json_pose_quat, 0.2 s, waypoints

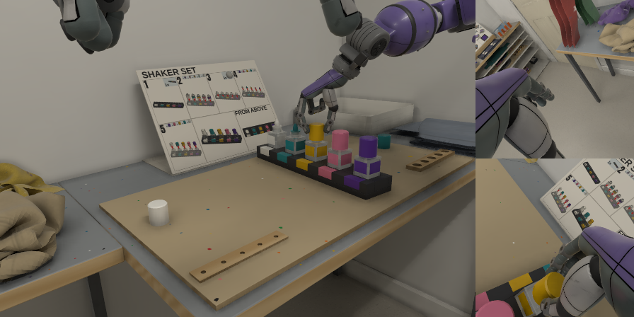R 380 -360 119, -1 1 -100, 98 -22 -1, 28, tips 14 25 124, 24 68 125, 6 69 125, -10 40 59. L 430 329 331, 0 1 -100, -94 -34 0, 96, tips 15 12 123, 21 -106 124, 4 -106 125, -13 -107 122. Base. Camera 389 512 318, 20 -93 -30, -98 -20 -5
{"right": {"position": [0.380, -0.360, 0.119], "rotation": [0.006, -0.780, -0.626, 0.000], "gripper": 0.028, "thumb": [0.014, 0.025, 0.124], "index": [0.024, 0.068, 0.125], "middle": [0.006, 0.069, 0.125], "ring": [-0.010, 0.040, 0.059]}, "left": {"position": [0.430, 0.329, 0.331], "rotation": [0.003, -0.817, 0.576, 0.001], "gripper": 0.096, "thumb": [0.015, 0.012, 0.123], "index": [0.021, -0.106, 0.124], "middle": [0.004, -0.106, 0.125], "ring": [-0.013, -0.107, 0.122]}, "base": [0.000, 0.000, 0.000]}

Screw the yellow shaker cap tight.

{"right": {"position": [0.382, -0.359, 0.119], "rotation": [0.005, -0.905, -0.426, 0.001], "gripper": 0.013, "thumb": [0.017, 0.042, 0.120], "index": [0.023, 0.059, 0.123], "middle": [0.005, 0.061, 0.122], "ring": [-0.010, 0.041, 0.057]}, "left": {"position": [0.431, 0.329, 0.331]}}
